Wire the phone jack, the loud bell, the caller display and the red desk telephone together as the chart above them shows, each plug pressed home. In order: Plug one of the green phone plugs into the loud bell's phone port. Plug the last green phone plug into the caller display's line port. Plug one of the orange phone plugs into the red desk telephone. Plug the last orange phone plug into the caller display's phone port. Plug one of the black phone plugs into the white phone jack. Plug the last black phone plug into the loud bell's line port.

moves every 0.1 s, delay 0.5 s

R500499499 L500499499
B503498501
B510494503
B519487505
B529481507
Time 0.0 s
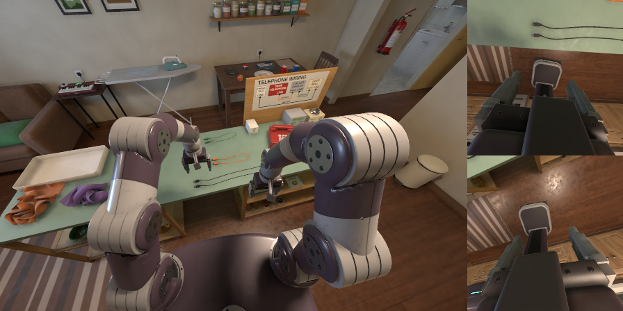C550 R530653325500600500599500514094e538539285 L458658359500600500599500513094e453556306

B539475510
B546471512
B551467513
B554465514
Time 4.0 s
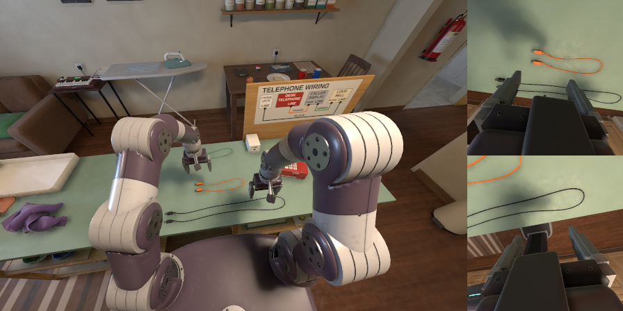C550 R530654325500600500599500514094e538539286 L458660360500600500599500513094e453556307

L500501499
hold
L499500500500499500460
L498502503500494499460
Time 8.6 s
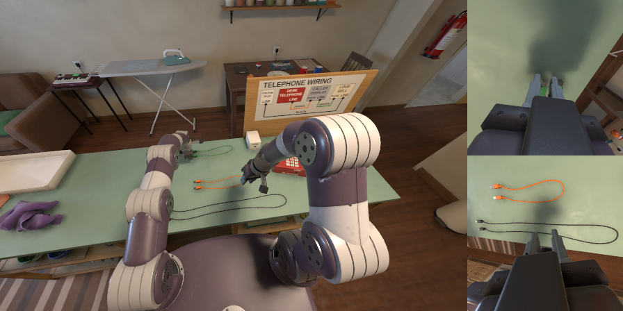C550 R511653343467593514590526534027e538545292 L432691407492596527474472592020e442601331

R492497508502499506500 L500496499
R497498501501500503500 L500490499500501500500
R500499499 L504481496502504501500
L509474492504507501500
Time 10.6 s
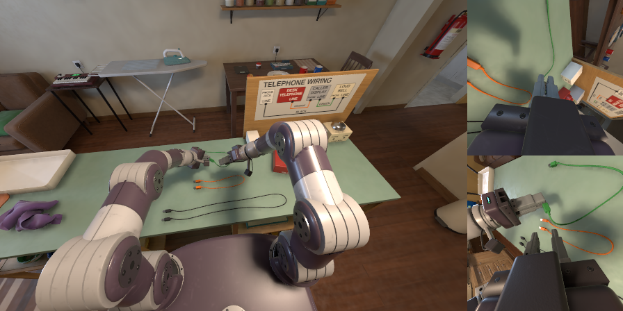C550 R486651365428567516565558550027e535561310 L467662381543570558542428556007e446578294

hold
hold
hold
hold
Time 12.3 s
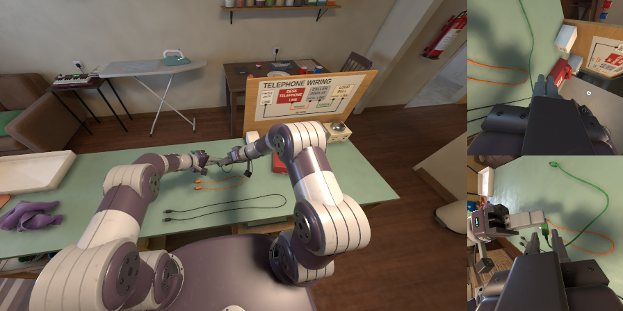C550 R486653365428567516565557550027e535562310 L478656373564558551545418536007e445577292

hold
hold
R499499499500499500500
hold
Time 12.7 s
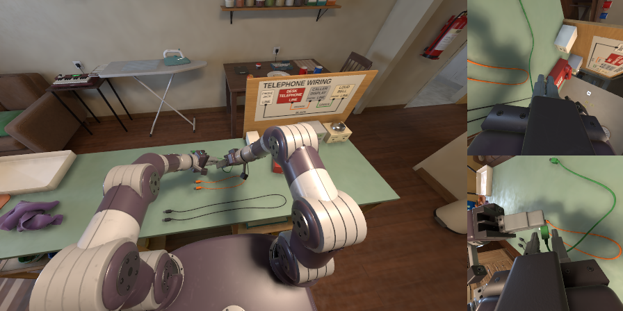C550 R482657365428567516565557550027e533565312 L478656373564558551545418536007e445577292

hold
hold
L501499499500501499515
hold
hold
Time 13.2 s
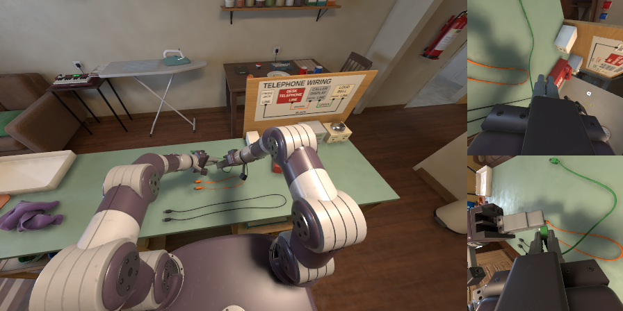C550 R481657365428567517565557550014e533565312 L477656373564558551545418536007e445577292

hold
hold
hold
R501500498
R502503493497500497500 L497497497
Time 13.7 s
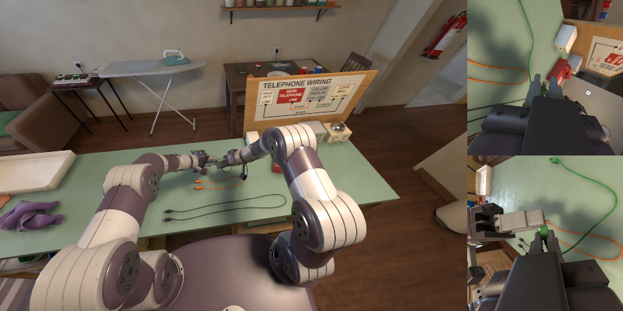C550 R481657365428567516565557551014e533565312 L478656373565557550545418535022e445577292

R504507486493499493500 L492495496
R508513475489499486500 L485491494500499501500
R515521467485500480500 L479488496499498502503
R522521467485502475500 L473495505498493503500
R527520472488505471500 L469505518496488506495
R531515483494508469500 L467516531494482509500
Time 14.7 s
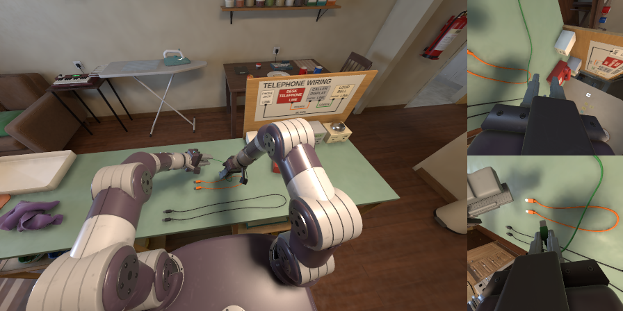C550 R487665353448586501579547539014e529561312 L469653373561560552545420539025e442574291

R495483524520507493500 L475518532493481508500
R489481523520505497500 L478515529493483507500e503505539
R483479521519503501500 L480515528493484507500e504511536
R477478517518501505500 L481517528493484506500
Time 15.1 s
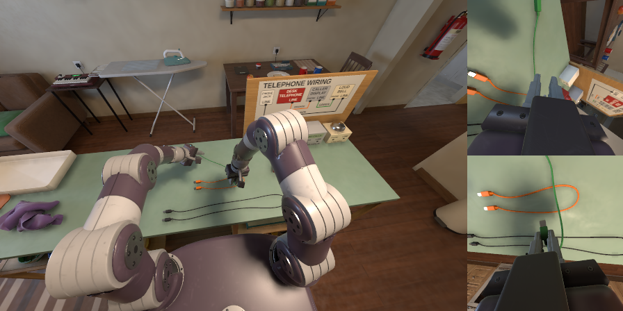C550 R500669350487599506596511526014e523555310 L454662388536573559542432560020e442576301

R473478514516500507500 L481517527493485506500
R475482510513500507500 L482516522494487505500
R480487507509500506500 L485511517496489504500
R488492503505499504500 L491507510498493503500
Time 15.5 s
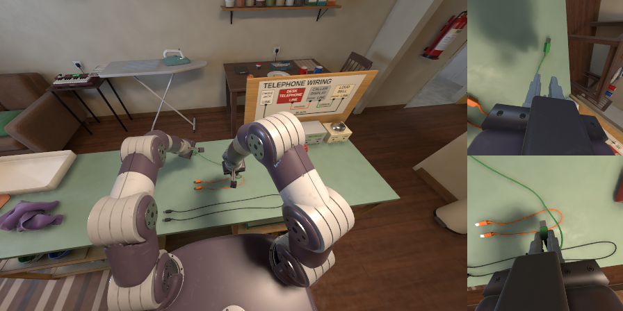C550 R499663360502594533598492516014e520554304 L443671402511583555530445578020e442578317

hold
hold
hold
R500500499 L500499499
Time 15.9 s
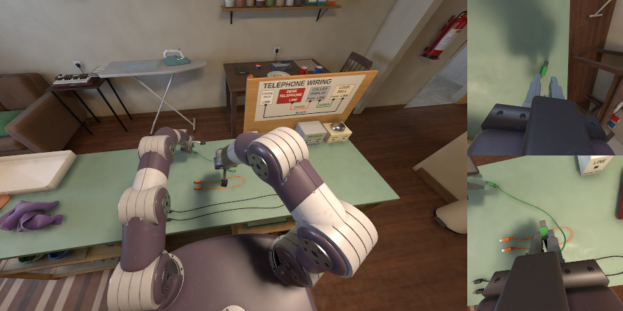C550 R489656366496584553599497513014e520557296 L435679413494589546517456588020e443590328

R500500499
hold
hold
hold
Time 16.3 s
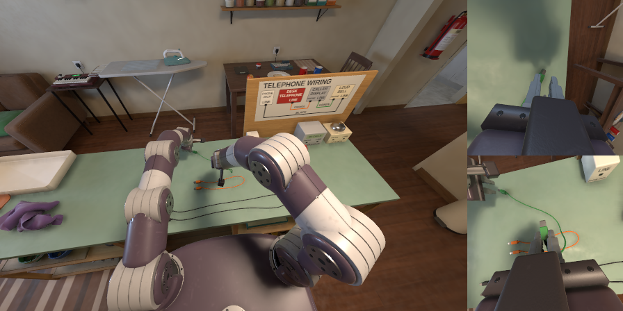C550 R486654367492582557599500514014e520558294 L433681416489590543512458590020e443595330

L498504502501503503500
L495509506501507507500
L493515510502511510500
L492518512504513510500
L494517508503509508500
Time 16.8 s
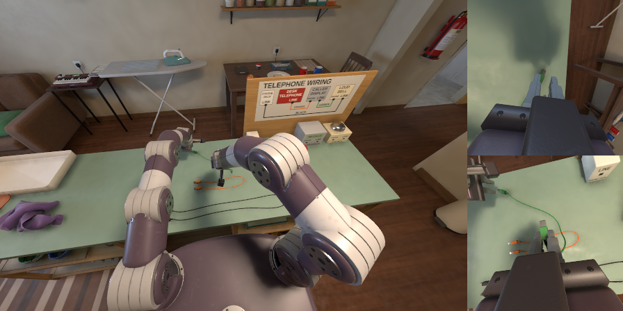C550 R486654367492582557599499514014e520558294 L432681416489589543512458590020e443595330

L497513503502504504500
L500507500
L501505499501501500480
hold
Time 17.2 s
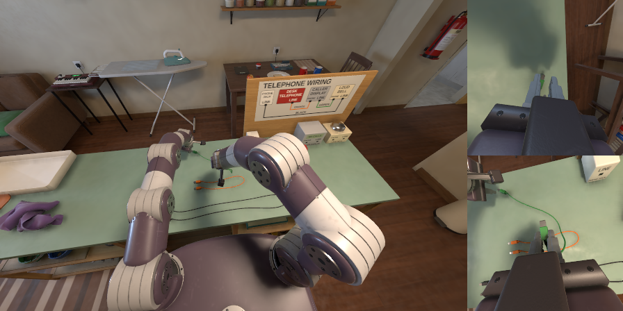C550 R486654367492582557599499514014e520558294 L431685418486588546524458588020e443601331

hold
hold
hold
hold
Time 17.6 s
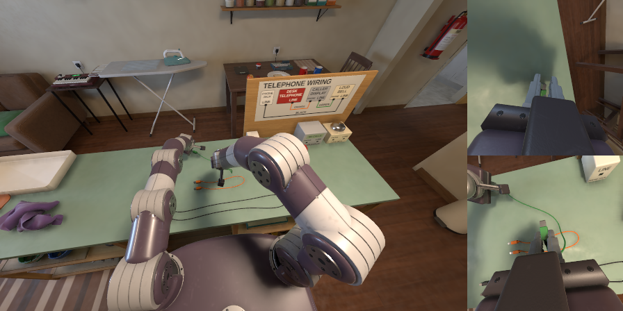C550 R486654367492582557599499514014e520558294 L429691421484585549534458584020e443608332

hold
L500496498
L500490497
L502480493
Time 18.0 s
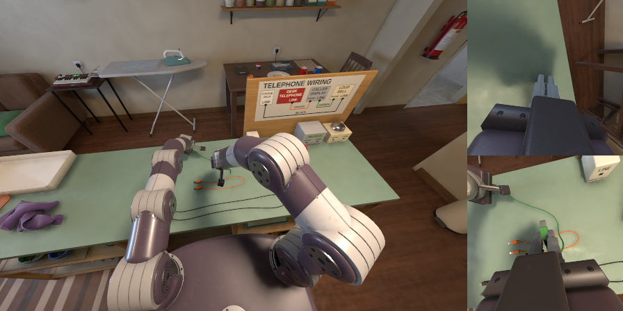C550 R486654367492582557599499514014e520558294 L429691421484585550535457583007e443608332

L504474485
L505471471
L505472457
L507474447
L508475443
L508474441
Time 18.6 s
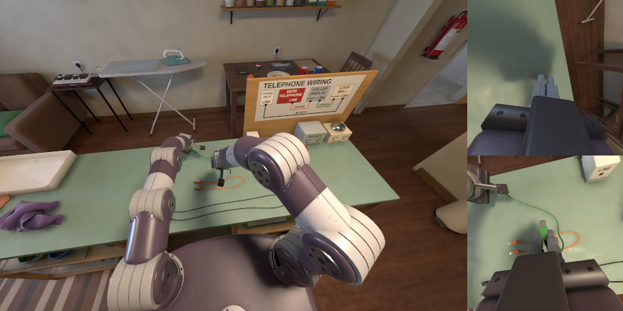C550 R486654367492582557599499514014e520558294 L429688420484585550535457583007e443603331

L507474441e505463457
L506473442e504463456
L505473443
L505474446
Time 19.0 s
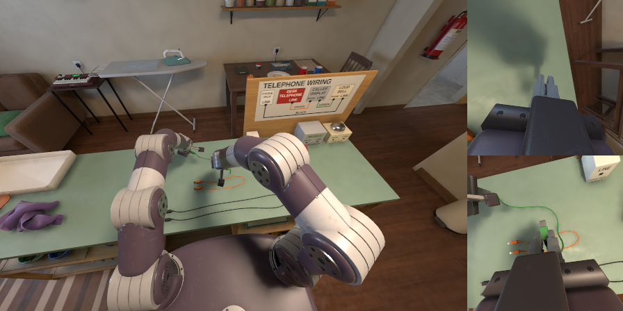C550 R486654367492582557599499514014e520558294 L431676404484584551535456583007e444581323

L506478450
L505484462
L503489475
L501495488
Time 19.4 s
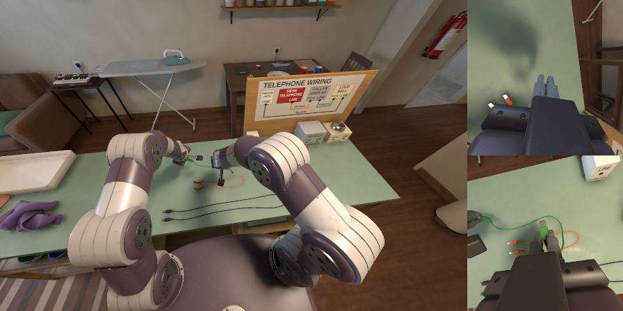C550 R486653367492582557599499514014e520558294 L434664381484584551535456583007e446565304

hold
hold
hold
hold
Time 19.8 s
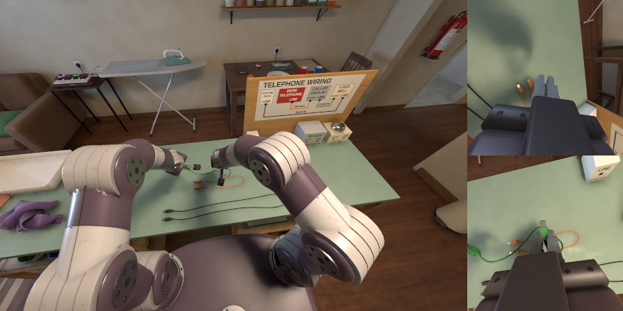C550 R486653368492582557599499514014e520558295 L436654362484585551535457583007e447554286

B500494500
B500484500
L503498499 B500472500
B500461500
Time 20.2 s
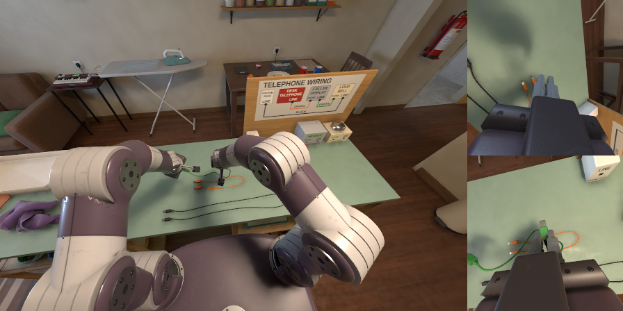C550 R486653368492582557599499514014e520558294 L436653359484585550535458584007e448553283

R504499500500500501500 B500452500
B500444500
R501499499 B500438500
B499434500
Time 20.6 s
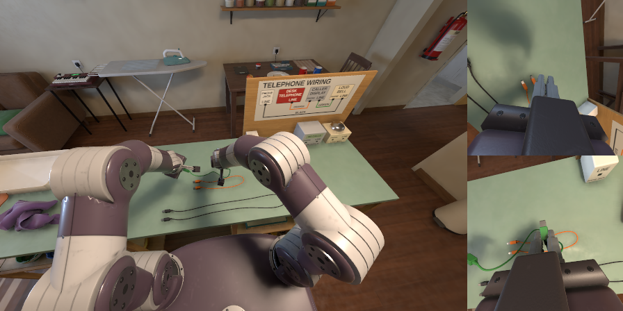C550 R487653368493582557599499514014e522558295 L437654359485585550535457584007e450553284

B499432500
B500433500
B500435500
B500439500
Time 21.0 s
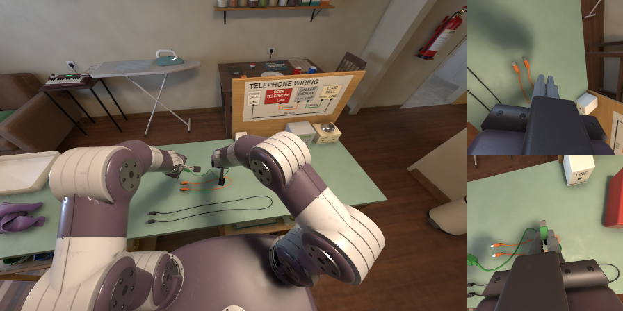C550 R486653368492582557599500514014e521558295 L437653359484585550535458583007e448552283

B500447500
B500455500
B499465500
B500475500
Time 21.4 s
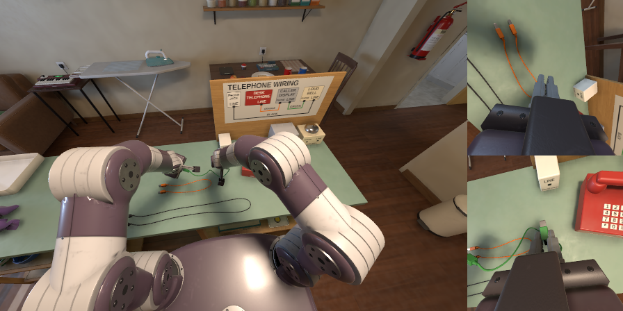C550 R486653368492582557599500514014e520558295 L436653359484585550535458583007e447552283

B500487500
hold
hold
hold
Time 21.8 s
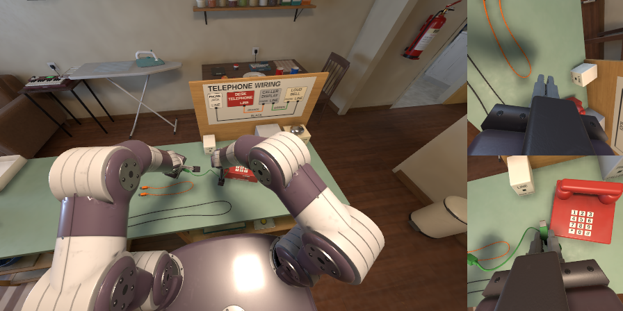C550 R485653368492582557599500514014e519558294 L435653358484585550535458584007e446553283

hold
L502499499
hold
hold
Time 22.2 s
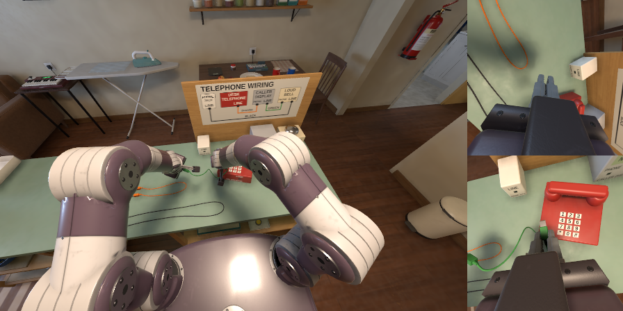C550 R485653367492582557599500514014e519558294 L435653358484585550535458584007e446552283

R501498499 L501498499
R506494502 L506493501501502499500
R514487506 L513486505503504499500
R527478510 L522474510505508498500
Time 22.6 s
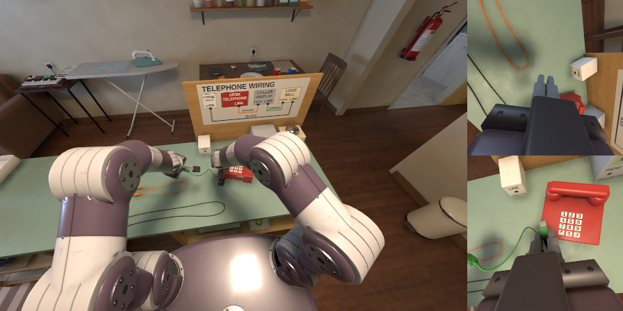C550 R486653368492582557599500514014e520558295 L436653358484585550535458584007e447553283

R537469514 L530464514507511496500
R543466518 L537463517508514495500
R547468521 L542468520509517494500
R551477523 L548479523510519492500
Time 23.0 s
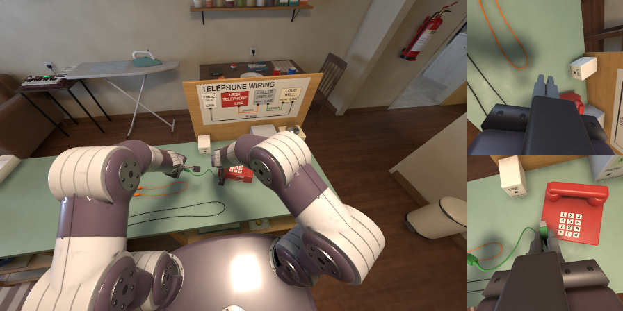C550 R487652368492582557599500514014e521557294 L437652359485585551536457583007e448552283

R553486524 L552489524510520491500
R551493522 L551495523509519491500
R547496519 L548497521509518491500
R547497517 L547498521508518490500
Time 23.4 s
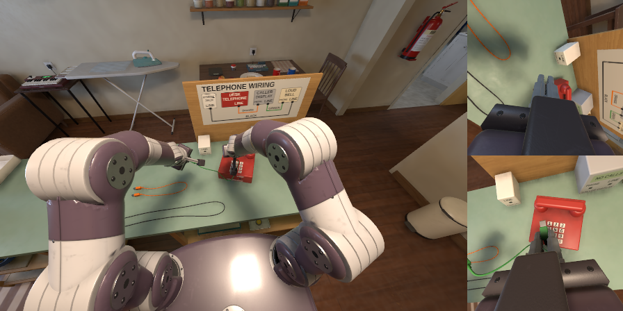C550 R500641374491582557599500515014e528547295 L448639365497580559545448573007e449544281

R553499519 L552496522508519488500
R557500523 L558497524507521487500
R558501525 L559502523507522486500
R557502524 L555508521506521486500
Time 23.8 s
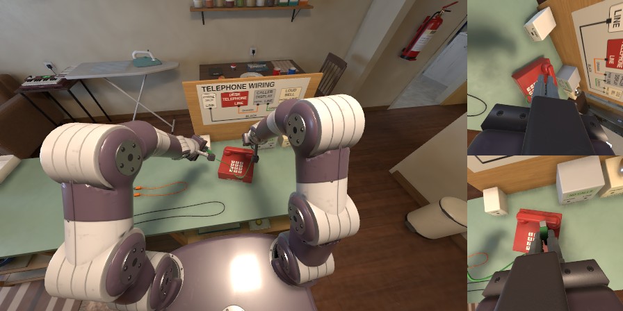C550 R521635383492582556599500514014e536541300 L469634375522571567555434552007e452544287

R554503523 L549515517505519487500
R551508521 L541518512503516489500
R547520519 L530515508502511491500
R543533516 L519510504502507494500
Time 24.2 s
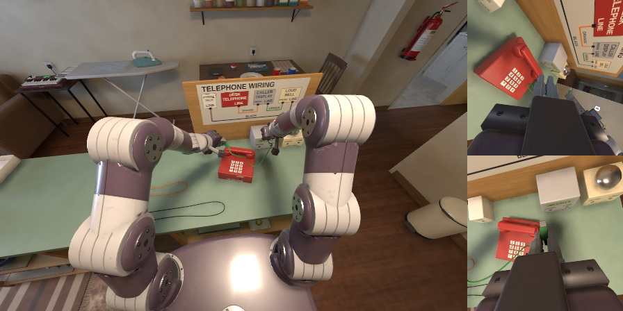C550 R542634392491582557599501514014e544544305 L491633385550559564555422529007e455550299

R538543513 L508505501
R533548511 L501501499500501499500
R529549511
R525545512
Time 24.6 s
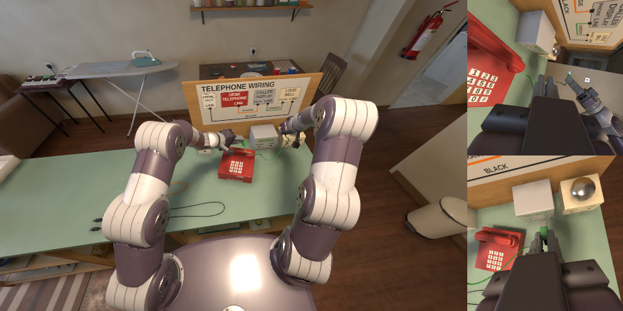C550 R565636402491582557599501514014e555551313 L512639392575544550546412510007e459565313

R518533509
R511520504
R504508500
hold
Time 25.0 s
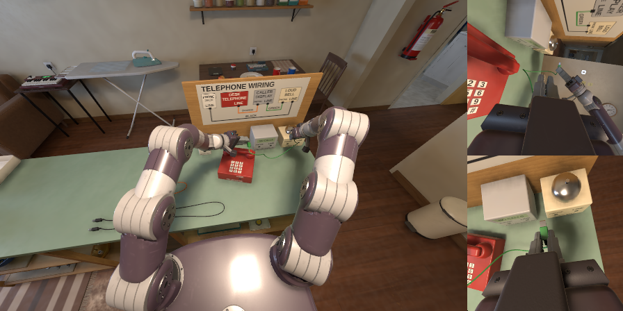C550 R582653409491582556599501514014e566565323 L517641394580540546542409506007e460571317

hold
hold
hold
hold
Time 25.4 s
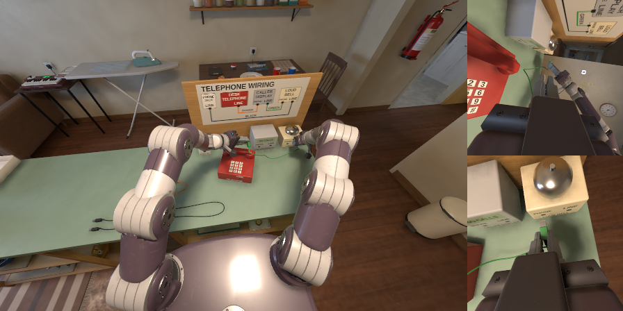C550 R591668413492582557599500514014e572578329 L517642394580540545542409506007e460571317

hold
hold
hold
hold
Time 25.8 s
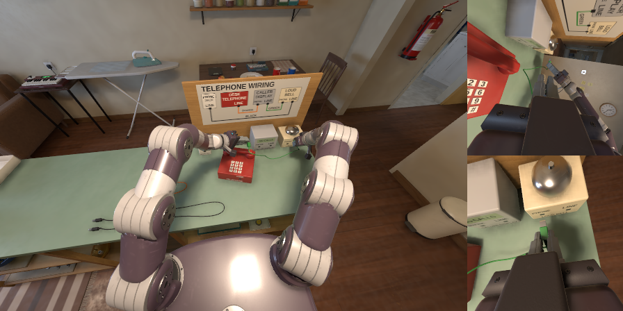C550 R591668413492582557599500514014e572579329 L517641394580540545542409506007e460571317

R498498499 L498499498
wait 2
R499499498
hold
R498501502 L506499500500500501500
